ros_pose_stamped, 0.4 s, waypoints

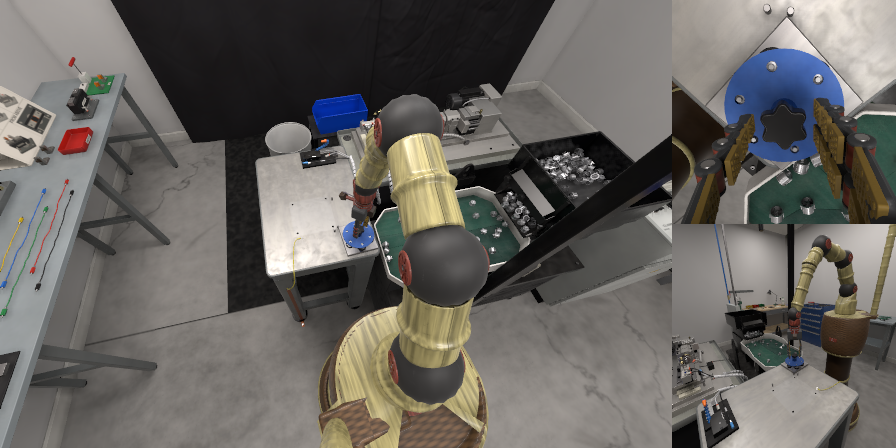R 552 -105 92, 0 0 -100, 70 -71 0, 56. Base. Camera 45 168 1039, 50 -17 -85, -32 -95 0
pose: {position: {x: 0.5517, y: -0.1046, z: 0.0917}, orientation: {x: -0.925, y: -0.380, z: 0.000, w: 0.001}}
gripper: {position: 0.0564}
base: {forward: 0.0000, left: 0.0000, turn_left: 0.000}

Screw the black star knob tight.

pose: {position: {x: 0.5448, y: -0.1029, z: 0.1489}, orientation: {x: -0.925, y: -0.380, z: 0.000, w: 0.000}}
gripper: {position: 0.0964}
base: {forward: 0.0002, left: -0.0001, turn_left: 0.000}
